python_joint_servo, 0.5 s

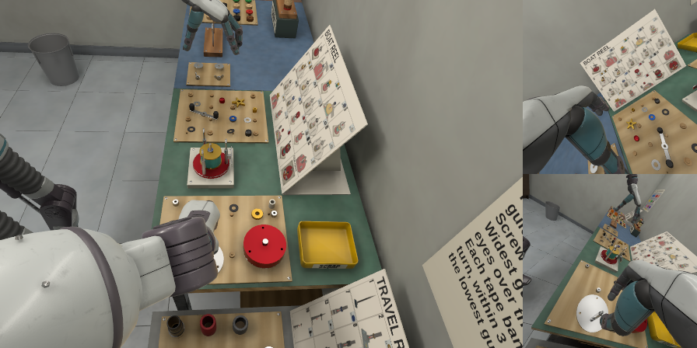R joints 95 63 -115 99 122 -39 -66, 591 -298 104, 1 0 -100, 20 98 0, 18, tips 22 31 153, 23 84 155, 9 54 93. L joints 51 66 -54 121 41 -68 54, 606 303 187, -1 0 -100, -100 1 1, 119, tips 21 14 152, 30 -130 154, 6 -130 154. Torso joints 559. Base. Camera 643 -603 728, 11 62 -78, 99 -7 8
right.servo_j([1.660, 1.105, -2.001, 1.723, 2.124, -0.678, -1.160])
right.gripper.move(0.018)
right.move_thumb(0.022, 0.031, 0.153)
right.move_index(0.023, 0.084, 0.155)
right.move_middle(0.009, 0.054, 0.093)
left.servo_j([0.894, 1.147, -0.948, 2.110, 0.718, -1.185, 0.941])
left.gripper.move(0.119)
left.move_thumb(0.021, 0.014, 0.152)
left.move_index(0.030, -0.130, 0.154)
left.move_middle(0.006, -0.130, 0.154)
torso.move(0.559)
base.move(0.000, 0.000, 0.000)

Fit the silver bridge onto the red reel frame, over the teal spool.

right.servo_j([1.668, 1.094, -2.012, 1.700, 2.158, -0.719, -1.239])
right.move_thumb(0.021, 0.031, 0.153)
right.move_index(0.023, 0.084, 0.154)
right.move_middle(0.008, 0.054, 0.093)
